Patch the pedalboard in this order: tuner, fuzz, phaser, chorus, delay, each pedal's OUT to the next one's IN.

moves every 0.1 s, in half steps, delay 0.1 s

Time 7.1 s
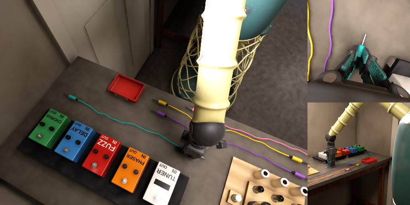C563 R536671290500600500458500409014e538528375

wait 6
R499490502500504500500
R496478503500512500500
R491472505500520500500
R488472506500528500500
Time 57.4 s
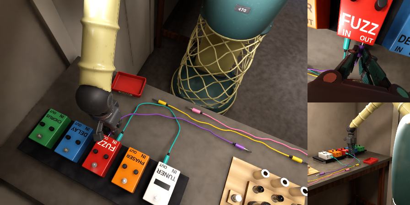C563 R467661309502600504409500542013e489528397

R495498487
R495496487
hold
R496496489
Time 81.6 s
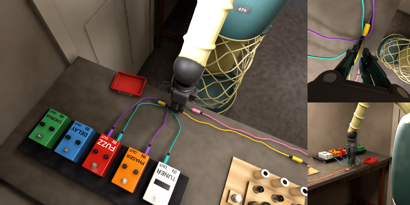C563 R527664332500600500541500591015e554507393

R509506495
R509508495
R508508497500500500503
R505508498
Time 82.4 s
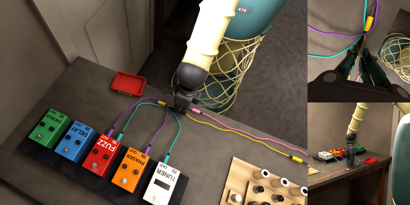C563 R530668331500600500541500591012e555509390

R505510498
R505510498
R505510498
R504512500
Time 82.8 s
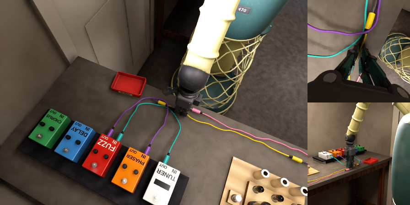C563 R531670330500600500541500591012e555510389

R500508500
R495502502
R491498505
R490500506
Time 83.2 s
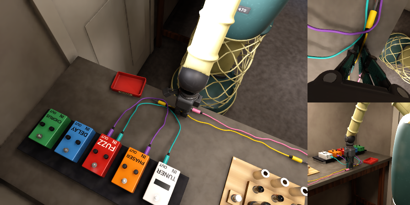C563 R531672330500600500541500591012e554511388

R488500506
R488500506500500500506
R490498506
R490498506
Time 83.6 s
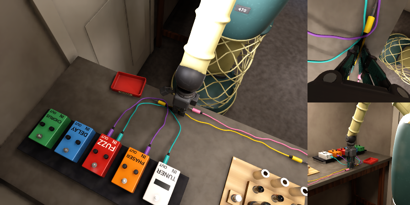C563 R529672331500600500541500591012e552511388

R488500506
R489500504500500500506
R491500505
R492500507
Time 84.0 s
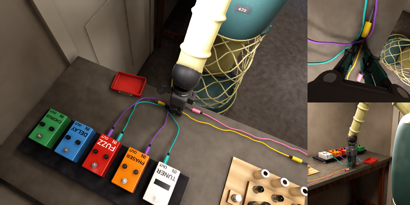C563 R526672333500600500541500591025e550511389

R492500507
R491500505
R491500505
R490500506
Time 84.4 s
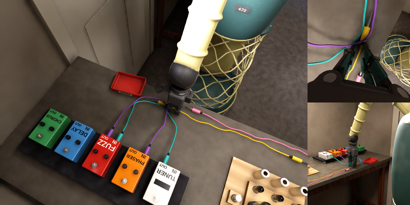C563 R524672334500600500541500591024e549510389

R490500506
R490500506
R488500506
R489498504
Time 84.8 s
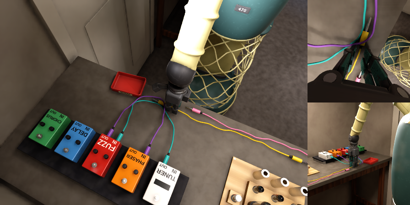C563 R522672335500600500541500591024e547510389

R491498505
R491500505
R491500505
R492500503
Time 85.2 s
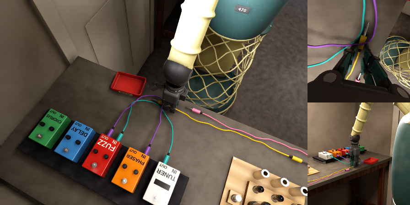C563 R520672336500600500541500591024e545510390

R495500502
hold
hold
hold
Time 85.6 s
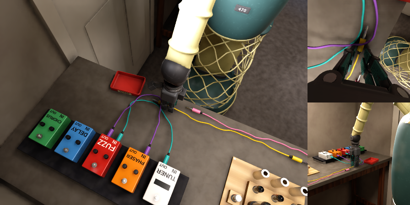C563 R519672337500600500541500591024e544510390

R497498501
R492498503
R489498504
R489500504
R494500504
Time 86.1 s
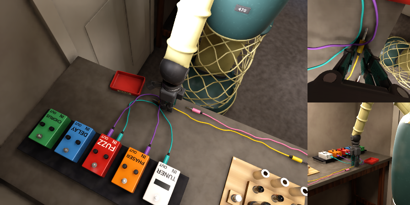C563 R517672337500600500541500591024e543510390

R496500503
hold
R499500502500500500503
hold
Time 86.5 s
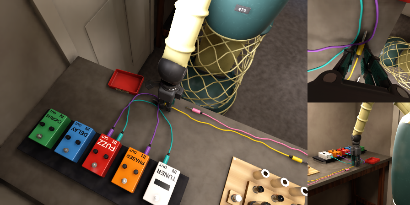C563 R516672337500600500541500591024e542510391

R500500500500500500473
hold
hold
hold
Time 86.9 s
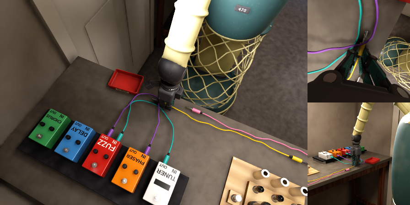C563 R516672338500600500541500591013e542510391

hold
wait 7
R505496498499502497500
R513494495498506495500
R520492492495508491500
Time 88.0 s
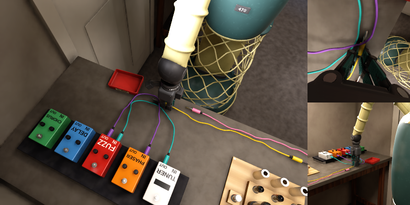C563 R517671337501600500542500591013e542509391

R523490489493510488500
R525486490489512481500
R525486490486514478500
R524484492485514475500
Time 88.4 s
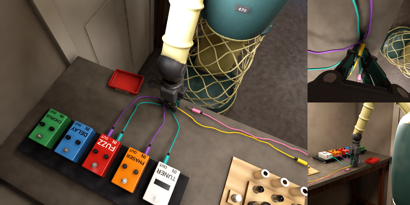C563 R522670335510599494548500588013e534508395

R523484493485514475500
R523480493488512479500
R521476494490508484500
R518474495491506487500
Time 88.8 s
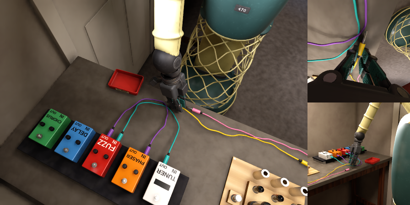C563 R527665333526595482558500582013e514507403

R516472494494504490500
R511472496495504493500
R508472497
R505478498499502497500
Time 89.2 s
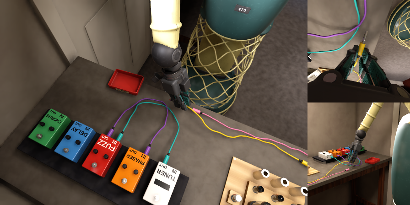C563 R530659332531592476560500580013e506505410

R503486499
hold
R500498500
hold
hold
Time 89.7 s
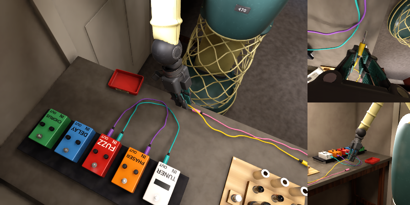C563 R530657332532592476561499579013e507504412

hold
R489490499503492504500
R476478499506482510500
R462468500508476515500e555480498
R453464500511472519500
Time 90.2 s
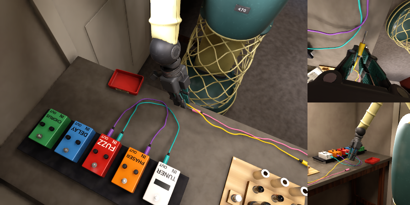C563 R527654332531593480555500583013e511502412

R444464497510468520500
R444470497508468520500
R442478496507470519500
R441484498506472516500
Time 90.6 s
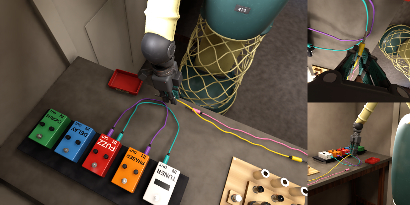C563 R516647332521597492535500594013e521498411

R439492497505474513500
R436500498503474512500
R436504498502478510500e477512493
R439502497500480509500
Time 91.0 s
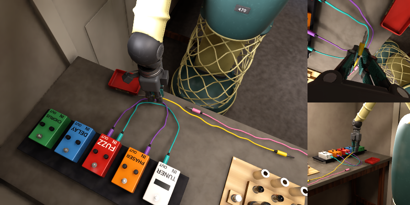C563 R503645331512599498515500599013e522499409

R436500500500482509500
R435502502500482509500
R436502500501484507500
R436502500501484507500
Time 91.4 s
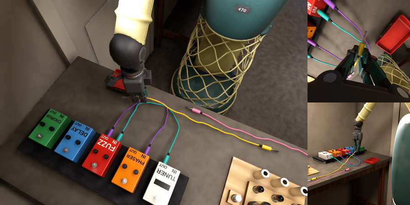C563 R489645331506600500501500600013e516502409

R436498498499484506500
R438496499499482506500
R440498500498482504500e457512510
R441502503498480504500
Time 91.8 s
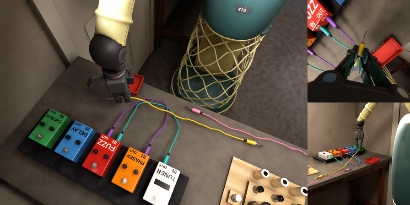C563 R475645331502600500488500599013e509504409

R437502505499476502500
R437502505501474503500
R438504503499472502500
R442508505500470500500
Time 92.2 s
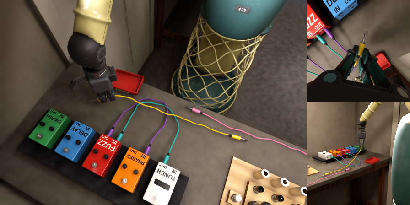C563 R463646331501600500473500596013e498508412

R443514508500468500500e441528520
R442520510499466502500
R446522510499466502500
R452520508500468500500
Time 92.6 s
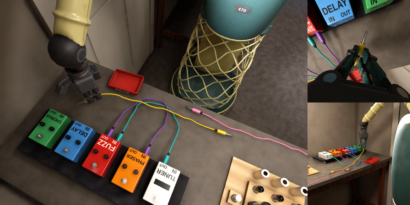C563 R449648333500600500451500587013e486514416

R455520505500468500500
R459520502500466500500
R464522500499466502500
R470524501499468502500
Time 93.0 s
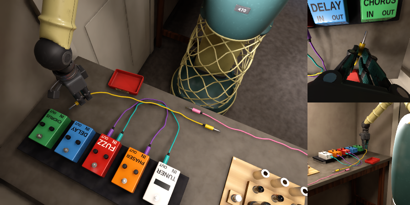C563 R437654334501600500428500570013e475521419

R476522499500466500500
R478522500500468500500e463532511
R482520500500474500500
R490514497497482501500
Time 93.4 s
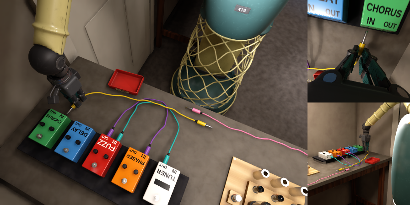C563 R431659334500600500413500550013e468527421

hold
R503500499500498500500
hold
hold
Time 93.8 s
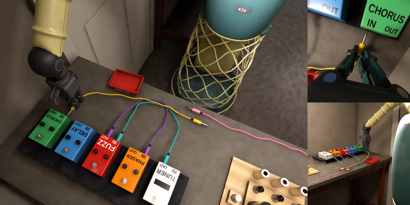C563 R430661334500600500409500542013e465530422

hold
R502498501
hold
hold
hold
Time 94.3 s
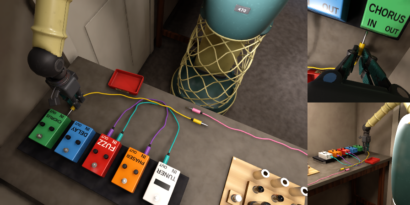C563 R430661334500600500409501542013e465530422

R500498500499500502500
R500498500496500503500
R502496501495500502500
R500498500
R497498496
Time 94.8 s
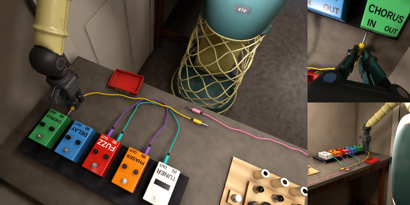C563 R430661334499600497409501542013e465529423

R497500492
R497500492
R498500495
R498498495
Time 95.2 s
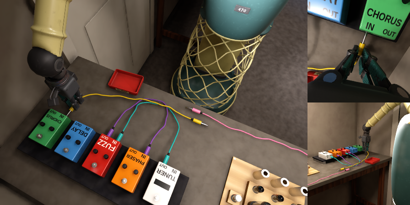C563 R429661333500600497409501542013e465530422

R497498492
R495498491
R497498492
R496500494
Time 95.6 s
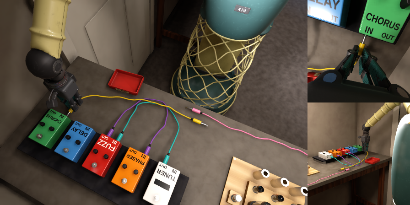C563 R428661331500600497409501542013e465531421

R496500494
R496500494
hold
hold
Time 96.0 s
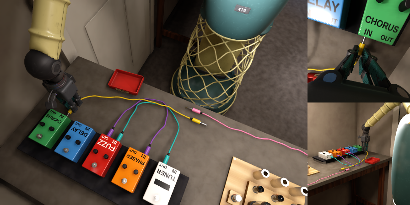C563 R428661330500600497409501542013e465531420

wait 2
R497500496
R495500491
R495500491
R495500491
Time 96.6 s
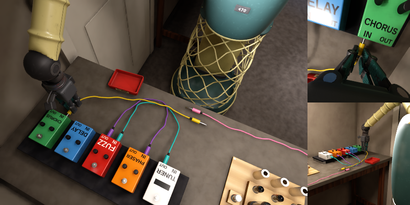C563 R428661329500600497409501542013e465532420

R495500491
R494500490
R494502490
R493502488
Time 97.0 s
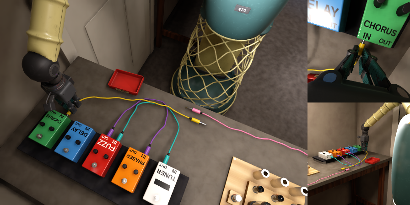C563 R427661329500600498409501542013e465533419

R493502488
R491502487
R493502488
hold
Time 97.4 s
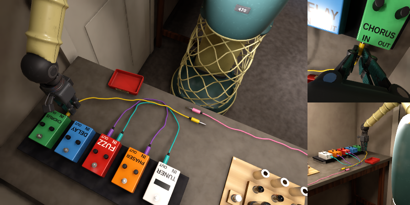C563 R427661328500600498409501542013e465533418

R494502490
R494502490
R494500488
hold
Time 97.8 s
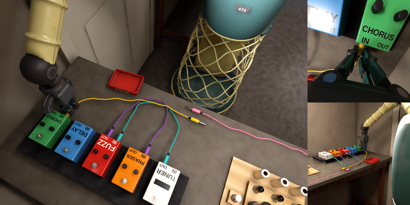C563 R426661327500600498409501542013e465534418

R494502490
hold
R494502490
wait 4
R496502494
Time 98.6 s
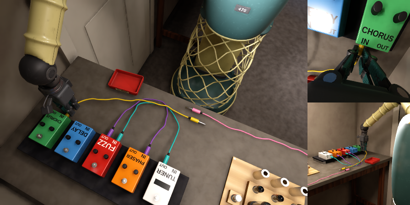C563 R426661327500600498409501542013e465534417

R499502497496500503515
hold
hold
hold
